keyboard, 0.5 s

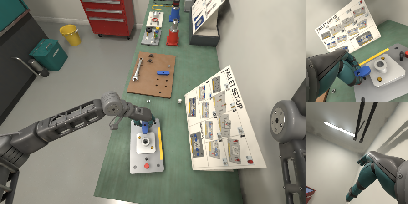R 199 -95 359, -13 37 92, 5 -92 38, 96, tips 15 -12 123, 21 106 124, 4 106 125, -13 107 122. L -39 614 224, 5 100 -5, -99 4 -11, 23, tips 14 -27 124, 24 -64 126, 7 -65 125, -10 -43 56. Base. Head 6 60. Camera 1597, 0 87 50, 100 0 0

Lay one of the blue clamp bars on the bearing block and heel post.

L> f13 x15
